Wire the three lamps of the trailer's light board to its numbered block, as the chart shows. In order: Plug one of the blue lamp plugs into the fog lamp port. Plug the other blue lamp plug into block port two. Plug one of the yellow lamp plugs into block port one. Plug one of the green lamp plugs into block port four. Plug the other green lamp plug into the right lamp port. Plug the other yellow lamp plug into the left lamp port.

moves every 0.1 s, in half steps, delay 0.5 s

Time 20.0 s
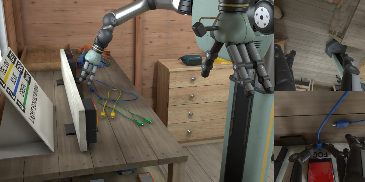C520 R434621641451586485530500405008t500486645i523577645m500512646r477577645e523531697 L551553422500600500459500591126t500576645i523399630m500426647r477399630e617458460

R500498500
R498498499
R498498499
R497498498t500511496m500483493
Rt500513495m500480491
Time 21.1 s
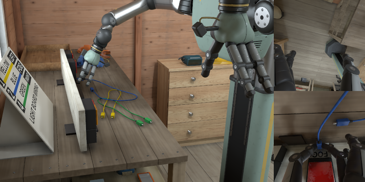C520 R433621641452586485530500405008t500486645i523577645m500512646r477577645e522531696 L551553422500600500459500591126t500576645i523399630m500426647r477399630e616458460

R493498497
hold
hold
R494498495
R493498497
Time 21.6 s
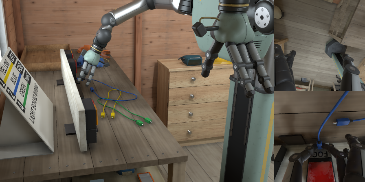C520 R433621640452586485530500405007t500487644i523577645m500512646r477577645e521531696 L551553422500600500459500591126t500576645i523399630m500426647r477399630e616458460

R500498500500500500500
R503498500
hold
R501498498
hold
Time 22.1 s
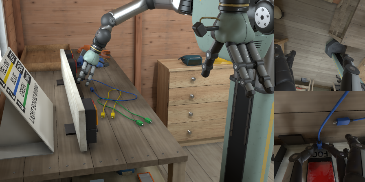C520 R433621640452586485530500405007t500487644i523577645m500512646r477577645e521531696 L551553422500600500459500591126t500576645i523399630m500426647r477399630e616458460

hold
R500498497499500502500
hold
R497496498
hold
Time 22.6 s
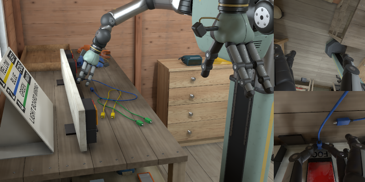C520 R433621640452586485530500405007t500487644i523577645m500512646r477577645e521531696 L551553422500600500459500591126t500576645i523399630m500426647r477399630e616458460

R494498498
R494498498
hold
R493498497
hold
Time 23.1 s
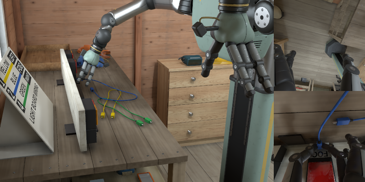C520 R433621640452586485530500405007t500487644i523577645m500512646r477577645e521531696 L551553422500600500459500591126t500576645i523399630m500426647r477399630e616458460

R490498497
hold
R490496497
hold
R491498495
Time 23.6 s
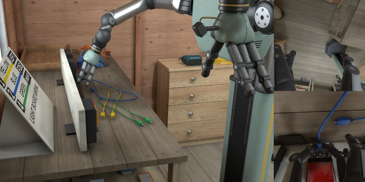C520 R432621640452586485530500405007t500487644i523577645m500512646r477577645e521531696 L551553422500600500459500591126t500576645i523399630m500426647r477399630e616458460

R491498495
R491496495
R490496497
hold
R489498494
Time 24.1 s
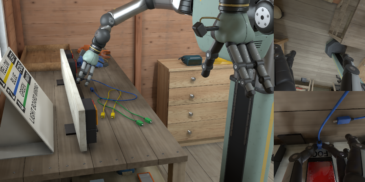C520 R432621640452586485530500405007t500487644i523577645m500512646r477577645e520530695 L551553422500600500459500591126t500576645i523399630m500426647r477399630e616458460

R487498494
R487496494
R487496494
R484496495
hold
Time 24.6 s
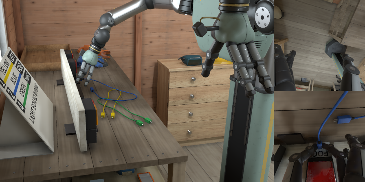C520 R431621640452586485530500405007t500487644i523577645m500512646r477577645e519530695 L551553422500600500459500591126t500576645i523399630m500426647r477399630e616458460

R500500500500500500500
R501498498499500502500
hold
hold
R497498498
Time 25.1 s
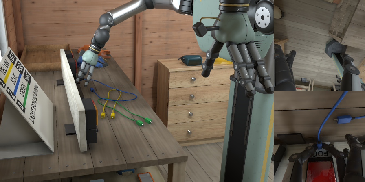C520 R431621640452587485530500405007t500487644i523577645m500512646r477577645e519530695 L551553422500600500459500591126t500576645i523399630m500426647r477399630e616458460

hold
hold
R500498497500500503500
R501498498
R503498500
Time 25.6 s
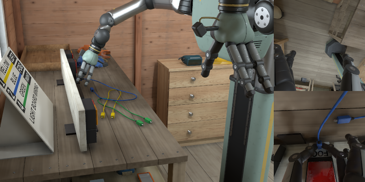C520 R431621640452586485530500405007t500487644i523577645m500512646r477577645e520530695 L551553422500600500459500591126t500576645i523399630m500426647r477399630e616458460

R506498499
hold
Rt500516494i500499501m500475488
Rt500517492m500473486
Rt500520491i500500501m500470484
Rt500522489m500467481
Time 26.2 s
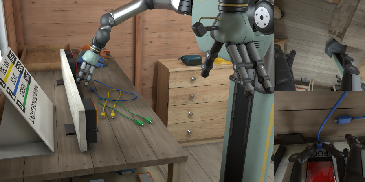C520 R431621640451586485530500405007t500487644i523577645m500512646r477577645e521531696 L551553422500600500459500591126t500576645i523399630m500426647r477399630e616458460

Ri500500499
Ri500501499
Ri500501499
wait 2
Rt500516493m500476488
Rt500505498m500493497
R503498500t500499500m500501500
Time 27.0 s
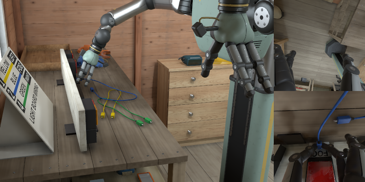C520 R432621640451586485530500405009t500486644i523578645m500513647r477577645e521531696 L551553422500600500459500591126t500576645i523399630m500426647r477399630e617458460

hold
Rt500499500
Rm500500499
R501498498t500497500m500503500
Rt500492500i500509495m500508500r500509495
Rt500489500i500516491m500509500r500514492
Rt500492500i500517490r500514492
Rt500496500i500515490m500503500r500513492
R503498500i500510492r500510493
Rt500501500i500507494r500509494
Rr500507495
hold
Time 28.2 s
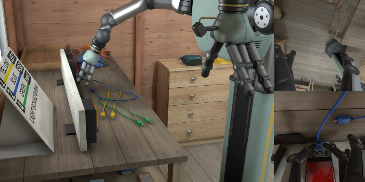C520 R432621640451586485530500405026t500477645i523588640m500521646r477587640e521531696 L551553422500600500459500591126t500576645i523399630m500426647r477399630e617458460

hold
hold
R504494501r500501499
R507490503
R512484504
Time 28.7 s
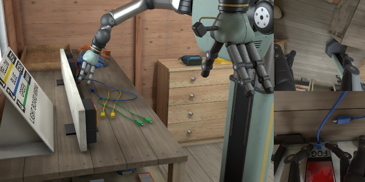C520 R432621640451586485530500405030t500475645i523602630m500523646r477602630e521531696 L551553422500600500459500591126t500576645i523399630m500426647r477399630e617458460

R516478502r500502498
R519474505
R521472506
R522474505
R517476501
R510486500
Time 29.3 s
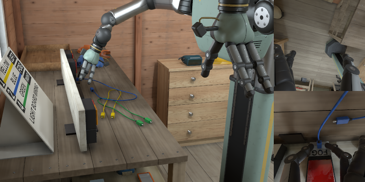C520 R433619640451586485530500405029t500476645i523602629m500523646r477601631e523531697 L551553422500600500459500591126t500576645i523399630m500426647r477399630e617458460

hold
hold
R503498500t500499500m500501500
R513496500500502500500t500496500m500504500
R521492499500506500500t500493500m500507500
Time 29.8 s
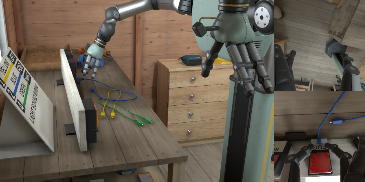C520 R438613642451586485530500405029t500476645i523602629m500523646r477601631e528532699 L551553422500600500459500591126t500576645i523399630m500426647r477399630e616458460

R524492499500514500500
R524494496500522500500
R522498492500528500500
R519500489500532500500
R517500488500532500500
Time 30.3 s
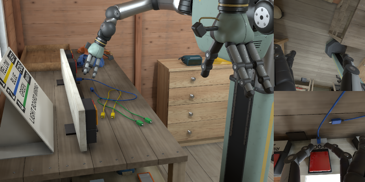C520 R439612641451586486529500404033t500474645i523602629m500525646r477601631e530532700 L551553422500600500459500591126t500576645i523399630m500426647r477399630e616458460

R517500485501532498500
R516502487501532498500
R514504488500532500500
R512502489500534500500
R510500490500532500500
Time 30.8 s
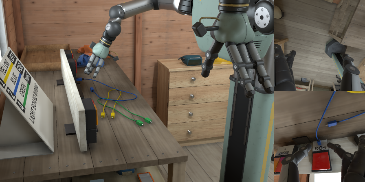C520 R445612640449586497505500400043t500469645i523602629m500530646r477601631e526531698 L551553422500600500459500591126t500576645i523399630m500426647r477399630e616458460

R509502489500532500500e440480457
R510504488501534498500
R506504487500534500500
R507508488500534500500
R506508487500534500500e445484441
